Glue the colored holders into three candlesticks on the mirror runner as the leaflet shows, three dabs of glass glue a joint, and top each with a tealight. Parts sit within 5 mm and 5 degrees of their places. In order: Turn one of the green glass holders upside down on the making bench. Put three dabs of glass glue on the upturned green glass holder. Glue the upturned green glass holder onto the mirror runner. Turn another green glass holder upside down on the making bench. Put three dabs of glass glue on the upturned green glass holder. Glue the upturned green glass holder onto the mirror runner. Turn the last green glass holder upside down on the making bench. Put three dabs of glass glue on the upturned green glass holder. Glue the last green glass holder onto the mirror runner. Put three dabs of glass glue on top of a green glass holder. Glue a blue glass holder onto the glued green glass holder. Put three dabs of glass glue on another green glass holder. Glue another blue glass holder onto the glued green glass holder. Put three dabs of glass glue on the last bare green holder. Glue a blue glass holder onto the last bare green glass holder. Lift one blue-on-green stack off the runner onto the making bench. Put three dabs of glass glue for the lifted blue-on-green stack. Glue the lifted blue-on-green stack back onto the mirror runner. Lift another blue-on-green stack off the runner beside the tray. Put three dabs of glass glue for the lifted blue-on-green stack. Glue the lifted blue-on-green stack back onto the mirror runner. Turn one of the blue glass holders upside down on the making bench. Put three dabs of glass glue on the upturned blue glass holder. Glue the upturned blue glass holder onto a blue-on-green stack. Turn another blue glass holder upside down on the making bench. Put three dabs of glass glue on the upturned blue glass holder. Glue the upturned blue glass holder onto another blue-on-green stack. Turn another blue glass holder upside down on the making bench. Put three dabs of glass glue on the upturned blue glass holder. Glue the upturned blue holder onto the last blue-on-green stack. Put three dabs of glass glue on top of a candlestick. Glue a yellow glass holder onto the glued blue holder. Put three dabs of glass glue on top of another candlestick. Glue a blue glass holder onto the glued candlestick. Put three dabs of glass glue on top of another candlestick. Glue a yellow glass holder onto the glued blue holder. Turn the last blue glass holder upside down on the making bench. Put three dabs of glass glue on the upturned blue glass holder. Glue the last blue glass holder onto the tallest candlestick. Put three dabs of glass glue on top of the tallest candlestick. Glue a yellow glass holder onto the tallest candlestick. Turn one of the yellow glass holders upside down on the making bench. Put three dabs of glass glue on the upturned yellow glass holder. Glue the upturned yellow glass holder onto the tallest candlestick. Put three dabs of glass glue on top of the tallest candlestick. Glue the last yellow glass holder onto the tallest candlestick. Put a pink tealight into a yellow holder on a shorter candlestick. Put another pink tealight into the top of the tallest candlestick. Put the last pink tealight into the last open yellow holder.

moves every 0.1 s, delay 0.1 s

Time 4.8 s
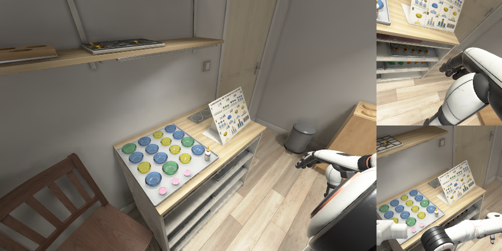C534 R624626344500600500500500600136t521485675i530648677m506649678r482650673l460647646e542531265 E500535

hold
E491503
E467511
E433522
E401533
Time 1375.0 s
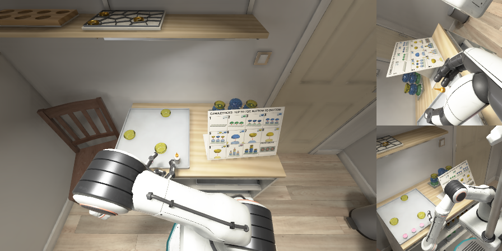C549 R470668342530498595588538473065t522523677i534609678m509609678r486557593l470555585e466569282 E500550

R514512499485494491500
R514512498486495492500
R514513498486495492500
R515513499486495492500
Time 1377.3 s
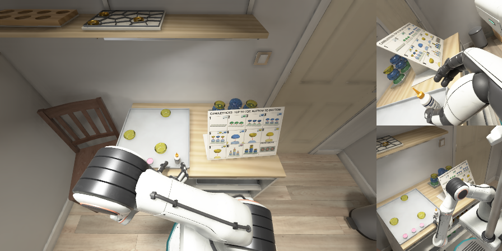C549 R482683342517536592598500482065t522523677i534609678m509609678r486557593l470555585e468566282 E500550

R505509513
R505510513
R505509512500499500500
R505508512
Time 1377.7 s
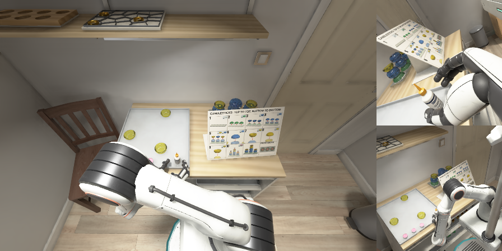C549 R484687348517536592598499482065t522523677i534609678m509609678r486557593l470555585e467569286 E500550

R503507511
R503506510500500500500
R503504509
R503503508
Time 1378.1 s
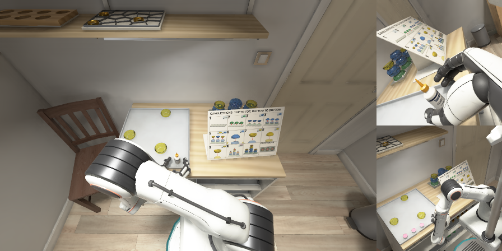C549 R485691353517536592598499482065t522523677i534609678m509609678r486557593l470555585e466572290 E500550

R502502505
R501501503
hold
R501500500
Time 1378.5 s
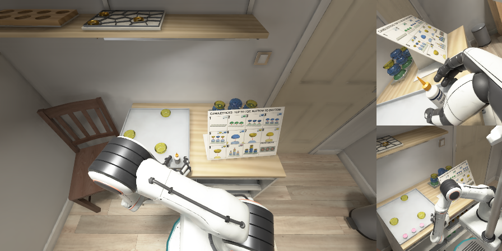C549 R486692355517536592598499482065t522523677i534609678m509609678r486557593l470555585e466573292 E500550

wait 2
Rt500503500i500498501m500497500
Rt500506500i500496501m500494500
Ri500495500
Rt500505500i500493500m500494500
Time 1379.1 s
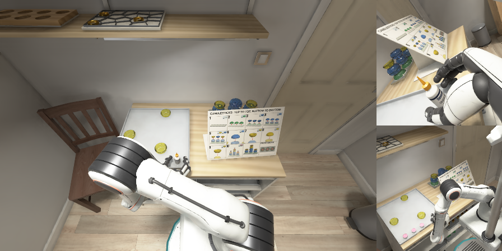C549 R486692355517536592598499483058t522527677i534606679m509605678r486557593l470555585e466573292 E500550

Rt500504500i500493500m500494500
Rt500504500i500494500m500494500
Rt499505500i500493500m500494500
Rt499505500i500493500m500494500
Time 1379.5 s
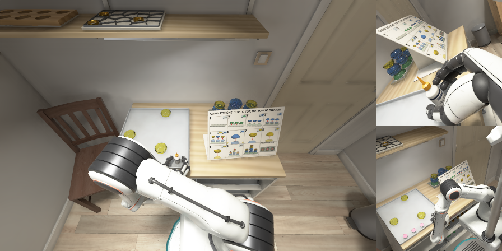C549 R486692355517536592598499483045t522532677i534598678m509598678r486557593l470555585e466573292 E500550

Rt500505500i500494500m500494500
Rt500506500i500493500m500494500
Rt500506500i500493500m500494500
Rt500506500i500493500m500494500
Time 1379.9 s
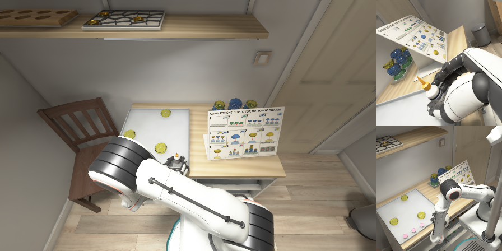C549 R486692355517536592598499483030t521538677i534589679m509590678r486557593l470555585e466573292 E500550

Rt500503499i499498499m500498499
Rt500507498i499497498m500498498r500500498l500501498
Rr500500496l500500496
Rr500500496l501500496
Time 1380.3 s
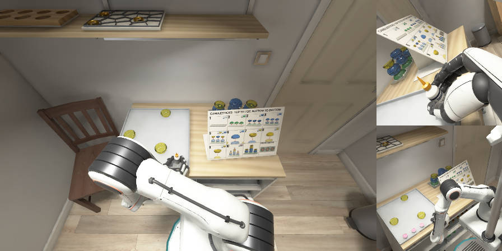C549 R486692355517536592598499483028t521539677i534588678m509589678r486557592l470556583e466573292 E500550

Rr500500496l501501496
Rr500500496l501501497
hold
Rr500501497l500501498
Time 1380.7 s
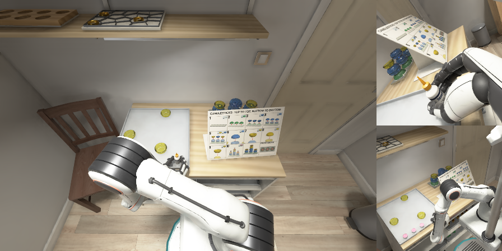C549 R486692355517536592598499483028t521539677i534588678m509589678r486557587l470556578e466573292 E500550

hold
hold
R501496499r499501498l500500499
R500491499
R500483498
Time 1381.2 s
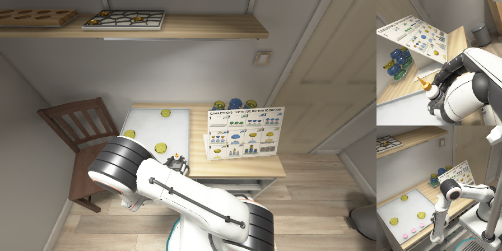C549 R486691355517536592598499483028t521539677i534588678m509589678r486558584l470557576e466573292 E500550

R501477498
R501475499501501501500
R501475501502501503500
R502479505505503506500
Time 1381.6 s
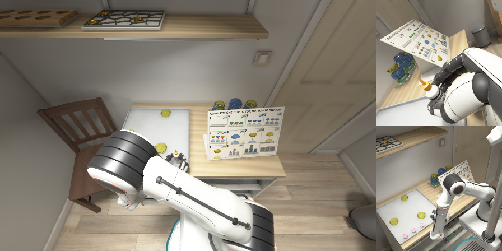C549 R485681354516536592598501482028t521539677i534588678m509589678r486559583l469557576e471565290 E500550

R502484510507505508500
R502490514508506510500
R502494516509506512500
R502495517510506513500
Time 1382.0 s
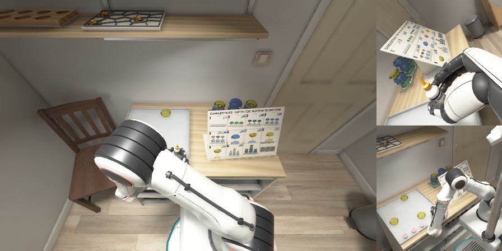C549 R486675359519529594596516476028t521539677i534588678m509589678r486559583l469557576e476559292 E500550

R502495518510507513500
R503494518510507513500
R503494517510507513500
R503494517510507513500
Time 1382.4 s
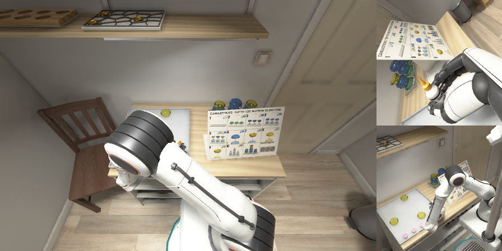C549 R487672367524518595588538471028t521539677i534588678m509589678r486559583l469557576e479558297 E500550

R503494518510507513500t502506499m500497499r500501500
R504495518509507512500
R505494518509508512500
R506494518510508512500
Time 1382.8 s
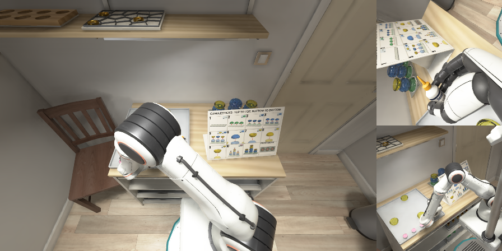C549 R489669375533509594575559468028t522539677i534588678m509589678r486559584l469557576e482557301 E500550

R506494517510508512500
R507494518510508511500
R507493520510508511500
R507493520511508511500
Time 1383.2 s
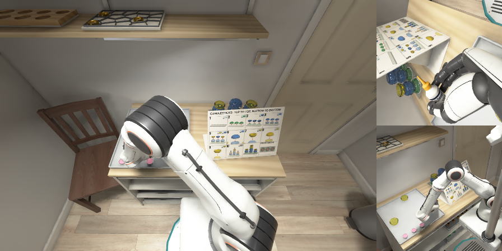C549 R492666384544501590559575470028t522539677i534588678m509589678r486559584l469557576e486557305 E500550

R508493520511509511500
R509493519510509510500
R510493519510509510500
R511493520511509510500
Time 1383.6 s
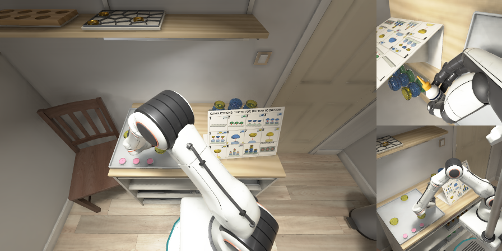C549 R496663392557495582542588476028t522539677i534588678m509589678r486559584l469557576e489557310 E500550

R512492521511509510500
R512492521511509509500
R512492521511510509500
R513492521511510509500
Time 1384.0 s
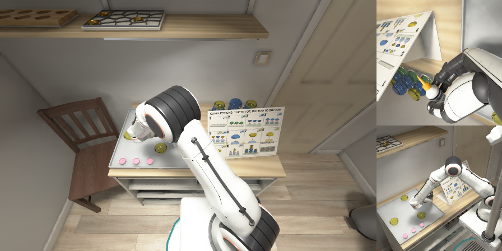C549 R501660401570491571526596487028t522539677i534588678m509589678r486559584l469557576e493557314 E500550

R515491522511509509500
R516492522512509508500
R517492522512509508500
R518491522512509508500
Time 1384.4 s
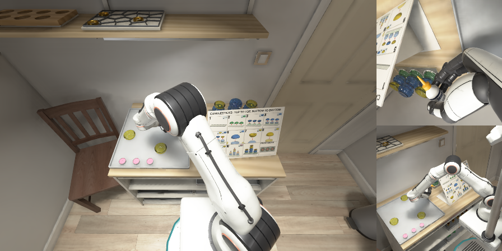C549 R508657411581489557512599502028t522539677i534588678m509589678r486559584l469557576e496559319 E500550

R520491522511509508500
R522492522512509508500
R523492522512510508500t500506498
R524492521512510507500
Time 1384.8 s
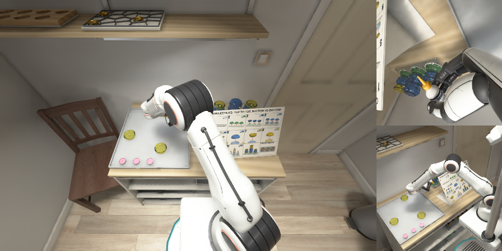C549 R518654420590491542501598519028t522539677i534588678m509589678r486559584l469557576e501560324 E500550

R526492521513509507500
R528492521513509507500
R530491521513509507500
R531491520513508507500
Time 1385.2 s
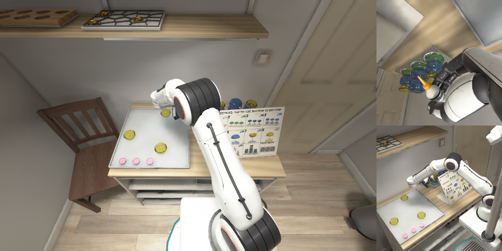C549 R529651429597494525496593538028t522539676i534588678m509589678r486559584l469557576e506561329 E500550

R533490519514508507500
R535489518514508507500
R536490517514508506500
R537492517514507506500
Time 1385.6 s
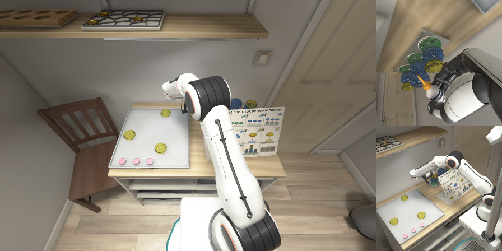C549 R544647437599501511493582557028t522539676i534588678m509589678r486559584l469557576e513562332 E500550

R537494517514507506500
R539491517515507506500
R541490516515506507500
R543491515515505507500
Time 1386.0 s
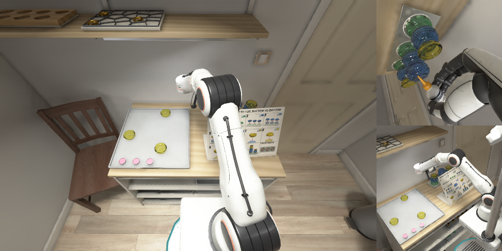C549 R560644444600509500494567574028t522539676i534588678m509589678r486559584l469557576e521562335 E500550

R543492513515505507500
R543492512515505506500
R543490510515505506500
R543491508514505507500
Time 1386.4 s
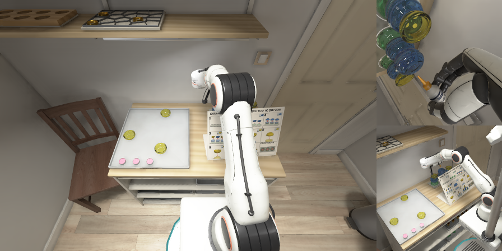C549 R579642450598520493496548588028t522539676i534588678m509589678r486559584l469557576e530561336 E500550

R538494506513504507500
R531500504511502505500
R522506502507501503500
R511511500504500501500
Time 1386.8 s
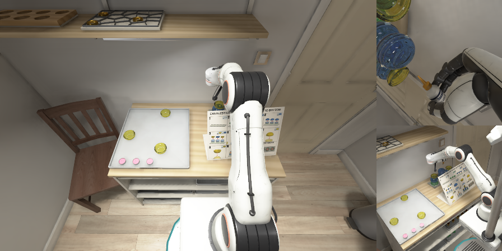C549 R594641452595530492499532595028t522539676i534588678m509589678r486559584l469557576e537559336 E500550

R503515499
R499515498
R499514498
R499511498
